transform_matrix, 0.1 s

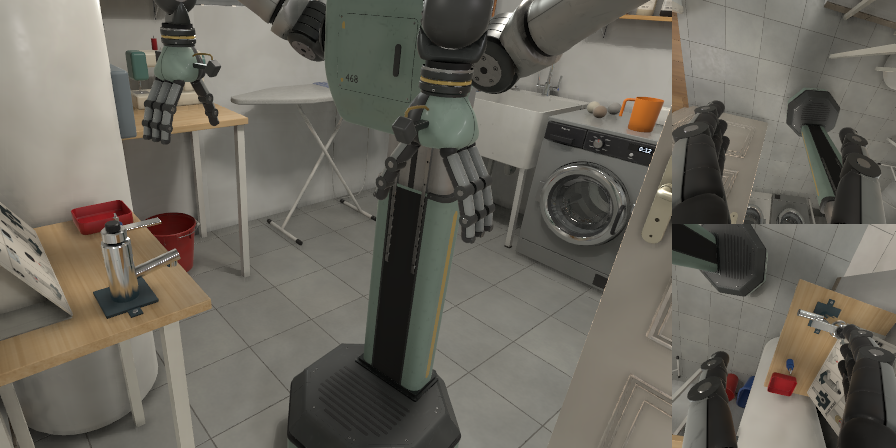R 457 -190 336, 0 -1 -100, 97 24 0, 126, tips 0 -75 145, 23 74 147, 0 74 147, -23 74 147. L 418 336 332, 0 0 -100, 0 -100 0, 126, tips 0 76 145, 23 -74 147, 0 -74 147, -23 -74 147. Base. Camera 914 622 573, -67 -60 -44, -68 73 5
right matrix: -0.242 0.970 0.001 0.457 0.970 0.242 -0.006 -0.190 -0.006 -0.001 -1.000 0.336; gripper: 0.126; thumb: 0.000 -0.075 0.145; index: 0.023 0.074 0.147; middle: 0.000 0.074 0.147; ring: -0.023 0.074 0.147
left matrix: 1.000 0.001 0.001 0.418 0.001 -1.000 -0.002 0.336 0.001 0.002 -1.000 0.332; gripper: 0.126; thumb: 0.000 0.076 0.145; index: 0.023 -0.074 0.147; middle: 0.000 -0.074 0.147; ring: -0.023 -0.074 0.147
base: 0.000 0.000 0.000

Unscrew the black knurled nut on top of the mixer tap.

right matrix: -0.240 0.971 -0.001 0.460 0.971 0.240 -0.005 -0.192 -0.004 -0.002 -1.000 0.334
left matrix: 1.000 0.000 0.000 0.421 0.000 -1.000 -0.001 0.335 0.000 0.001 -1.000 0.331
base: -0.001 0.001 0.000
